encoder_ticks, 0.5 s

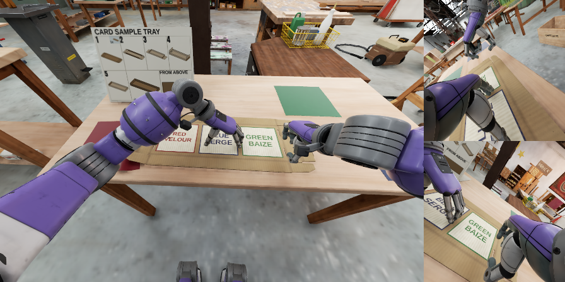R joints 90 73 -74 142 36 -74 73, 436 -215 917, 9 0 -100, 100 -1 9, 29, tips 16 16 107, 16 77 107, 6 44 74, -10 40 66. L joints 78 22 -51 96 73 -79 -34, 479 -24 869, 0 0 -100, -1 100 0, 96, tips 15 12 123, 21 -106 124, 7 -102 126, -13 -107 122. Torso joints 400. Base. Camera 172 3 1273, 62 3 -79, 4 -100 0
3068,2884,1211,3659,2460,1202,2882,29,16,16,107,16,77,107,6,44,74,-10,40,66,2935,2301,1467,3138,2883,1147,1661,96,15,12,123,21,-106,124,7,-102,126,-13,-107,122,400,0,0,2048

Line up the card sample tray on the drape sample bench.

3068,2884,1211,3658,2460,1202,2883,29,16,16,107,16,77,107,6,44,75,-10,40,66,2975,2242,1456,3073,2768,1166,1828,96,15,12,123,21,-106,124,4,-106,125,-13,-107,122,400,0,0,2048
